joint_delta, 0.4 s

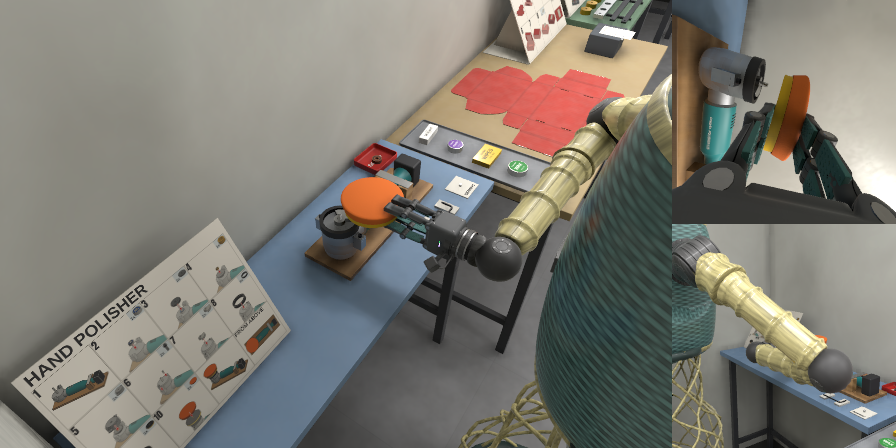R joints 33 55 92 138 -56 85 5, 541 -154 184, 100 0 0, 0 0 100, 35. Torso joints 805. Base. Camera 162 527 929, 44 -55 -71, -80 -59 -4

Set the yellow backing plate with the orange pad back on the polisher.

R535465519465547485488466 B500500500
